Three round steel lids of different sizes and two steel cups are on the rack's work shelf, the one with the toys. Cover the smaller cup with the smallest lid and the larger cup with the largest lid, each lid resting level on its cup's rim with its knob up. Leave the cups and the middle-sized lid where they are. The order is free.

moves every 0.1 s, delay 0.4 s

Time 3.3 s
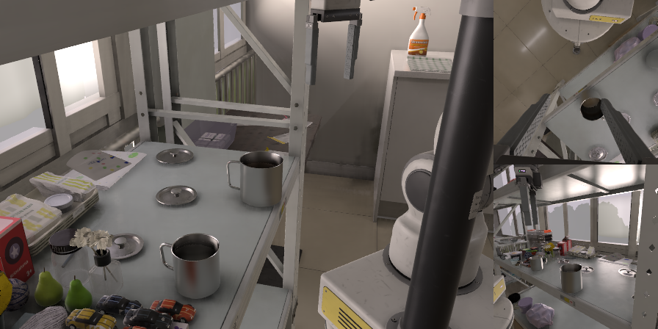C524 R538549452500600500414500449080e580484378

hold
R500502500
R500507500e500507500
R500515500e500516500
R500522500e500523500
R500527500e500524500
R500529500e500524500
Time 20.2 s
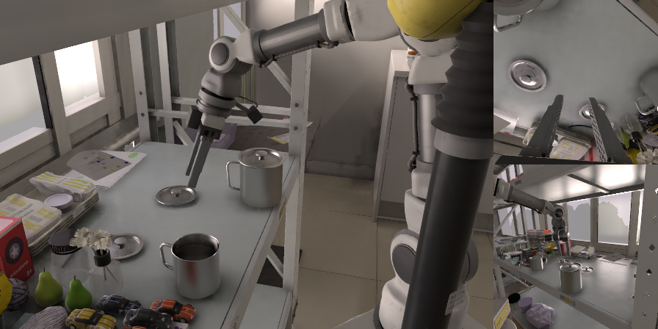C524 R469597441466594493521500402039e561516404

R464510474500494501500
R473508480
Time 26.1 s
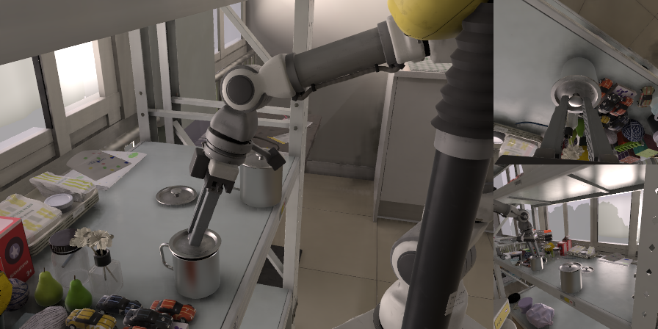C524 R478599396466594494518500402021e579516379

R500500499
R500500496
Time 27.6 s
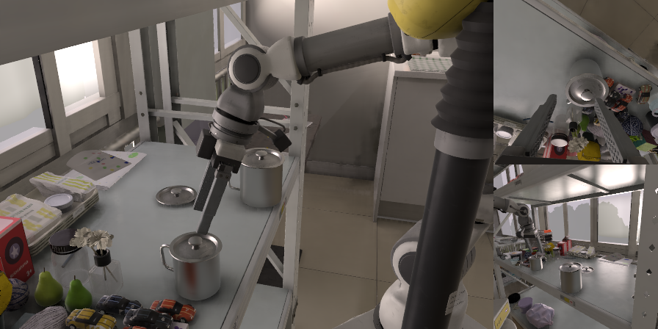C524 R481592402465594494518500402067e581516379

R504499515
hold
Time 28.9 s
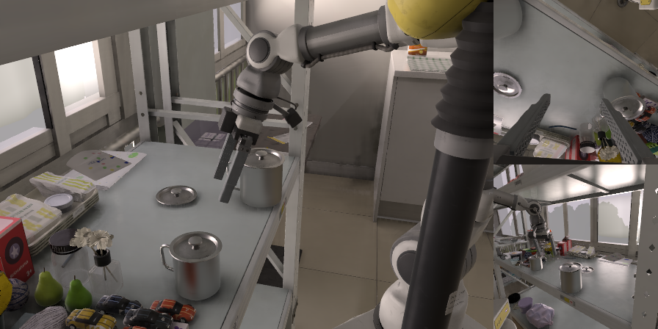C524 R487592425465594494518500402080e579516383

done
